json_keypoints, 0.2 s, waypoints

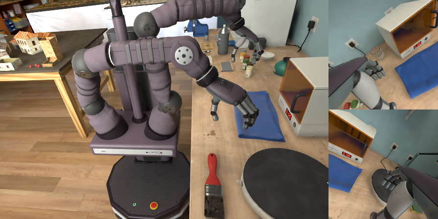R 346 423 1036, 0 10 -99, 30 95 10, 75, tips 15 -3 140, 21 87 141, 4 87 141, -12 87 136, -28 89 121. L -82 536 1036, 6 -9 -99, -5 -99 9, 73, tips 15 2 140, 21 -86 141, 4 -86 141, -12 -87 136, -28 -89 121. Camera 864 321 1458, -79 -15 -59, -12 99 -10
{"right": {"points": [345.6, 410.4, 1155.8, 331.6, 378.1, 1031.7, 360.0, 467.8, 1041.2], "thumb": [14.9, -2.7, 139.9], "index": [21.2, 86.7, 140.8], "middle": [3.7, 87.0, 140.6], "ring": [-12.4, 87.5, 136.0], "little": [-27.5, 89.5, 120.7]}, "left": {"points": [-89.4, 547.4, 1155.0, -84.5, 489.9, 1039.9, -79.6, 582.7, 1031.6], "thumb": [14.6, 2.1, 140.0], "index": [21.4, -86.0, 141.1], "middle": [3.7, -86.4, 141.1], "ring": [-12.4, -87.2, 136.1], "little": [-27.8, -89.5, 121.2]}}

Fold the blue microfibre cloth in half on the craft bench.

{"right": {"points": [369.0, 373.5, 1163.7, 353.5, 330.8, 1040.5, 383.6, 432.6, 1047.4], "thumb": [14.9, -11.2, 139.9], "index": [21.2, 94.7, 140.9], "middle": [3.7, 95.0, 140.6], "ring": [-12.4, 96.0, 136.1], "little": [-27.5, 97.0, 120.7]}, "left": {"points": [-104.6, 527.6, 1165.1, -107.0, 467.6, 1048.6, -92.5, 571.9, 1042.3], "thumb": [14.6, 10.7, 139.5], "index": [21.4, -94.6, 140.6], "middle": [3.7, -94.5, 140.6], "ring": [-12.4, -95.3, 136.1], "little": [-27.8, -95.3, 120.2]}}
